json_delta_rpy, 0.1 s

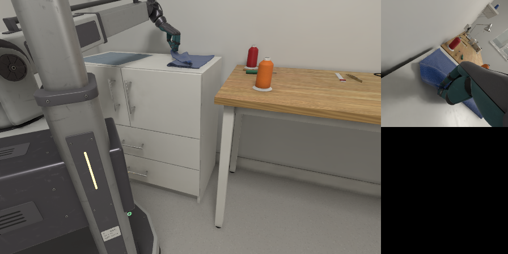R 561 -650 852, -2 -1 -100, -63 -78 3, 0, tips 16 42 122, 21 60 122, 2 53 124, -13 49 120, -27 52 107. Camera -556 -218 1013, 79 -37 -49, -43 -90 -1

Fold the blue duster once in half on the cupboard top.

{"arm": {"position": {"x": -3.1, "y": -7.3, "z": 7.5}, "rotation": {"roll": -0.4, "pitch": -0.3, "yaw": 1.5}, "middle": {"middle_x": 0.1, "middle_y": -0.1, "middle_z": 0.9}}}
